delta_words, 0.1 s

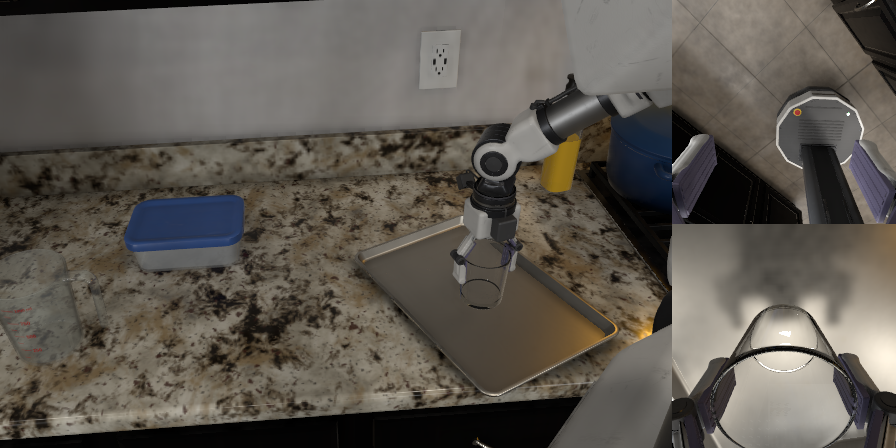R 224 669 825, 0 100 0, 95 0 32, 77. L -385 492 313, 0 100 0, 66 0 75, 96. Camera 733, -2 57 82, 100 3 0

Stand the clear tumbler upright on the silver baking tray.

R down 1 near 1 close 10 L right 0 tipaway 0
